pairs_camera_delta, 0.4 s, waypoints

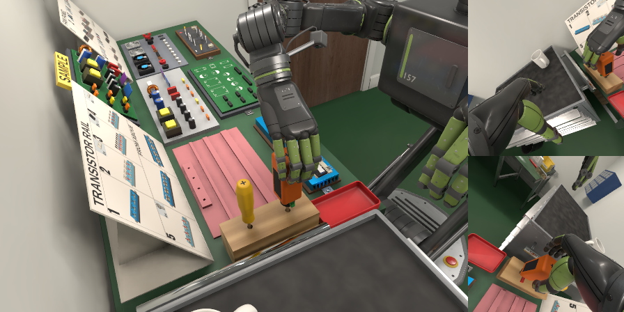R 102 7 599, 2 77 64, 40 58 -71, 67, tips 16 5 124, 22 87 125, 4 86 126, -13 86 122, -28 85 110. L 273 8 406, 10 73 68, 87 -40 30, 96, tips 15 12 123, 21 -106 124, 4 -106 125, -13 -107 122, -28 -104 102. Base. Camera 1431, -10 -73 -68

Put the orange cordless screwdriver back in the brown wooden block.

R: position x=+14 y=-71 z=-5 rotation rx=+0.9 ry=+6.0 rz=+5.5 grip=+14 thumb thumb_x=-1 thumb_y=-5 thumb_z=+0 index index_x=-1 index_y=+8 index_z=+0 middle middle_x=+0 middle_y=+9 middle_z=-1 ring ring_x=+0 ring_y=+9 ring_z=+0 little little_x=+0 little_y=+11 little_z=-3 | L: position x=+0 y=+0 z=+0 rotation rx=+0.1 ry=+0.0 rz=-0.1 | base forward=+0 left=+0 turn_left=+0.0
